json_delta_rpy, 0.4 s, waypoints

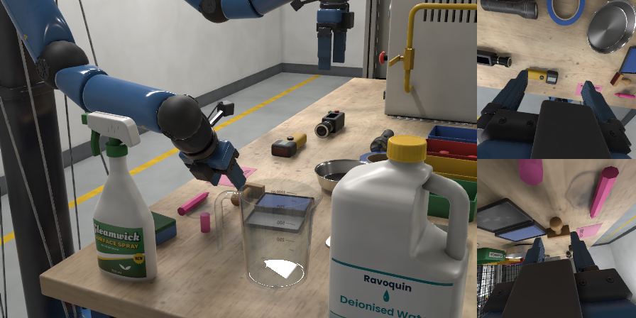R 600 -169 72, 3 67 -74, -100 4 0, 47. L 682 215 253, 0 0 -100, 0 -100 0, 94. Camera 1124 -1120 490, -44 84 -33, 89 46 -2

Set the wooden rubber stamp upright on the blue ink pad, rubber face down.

{"right": {"position": {"x": 3.5, "y": 43.1, "z": -53.7}, "rotation": {"roll": -0.5, "pitch": 0.2, "yaw": -1.3}}, "left": {"position": {"x": 0.2, "y": 0.1, "z": -0.2}}}
